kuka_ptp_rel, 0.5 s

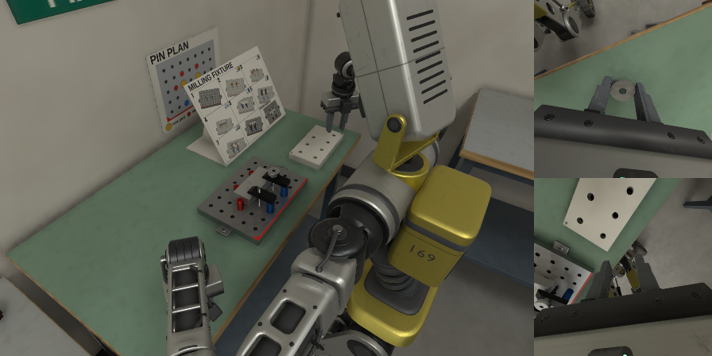R joints 96 81 -80 130 -79 101 -94, 311 -312 158, 0 0 -100, -60 -80 0, 36. L joints 82 96 -95 135 81 -81 10, 270 359 38, 0 1 -100, 49 87 1, 35. Torso joints 403. Base. Camera -36 541 740, 43 -60 -67, -80 -60 2

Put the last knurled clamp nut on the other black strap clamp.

R: PTP_REL {A1 -0.85, A2 0.04, A3 0.75, A4 0.10, A5 -0.16, A6 -0.01, A7 0.04}
L: PTP_REL {A1 5.86, A2 -21.13, A3 0.79, A4 1.77, A5 4.11, A6 -5.44, A7 51.88}
L: GRIP(25.2)
SET_torso({t1 0.9})
